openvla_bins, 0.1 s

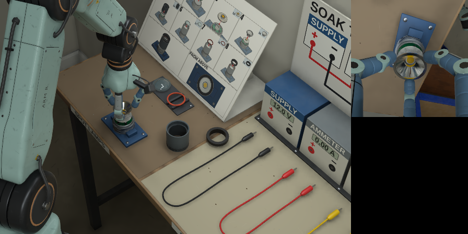R -133 -27 1499, -1 68 73, -92 29 -28, 47, tips 0 -30 147, 27 16 146, -29 17 147. Base. Camera 1169, 0 -68 -73

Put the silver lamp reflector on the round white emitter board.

128 129 129 128 128 128 77 128 128 128 128 128 128 128 128 128 128 128 128
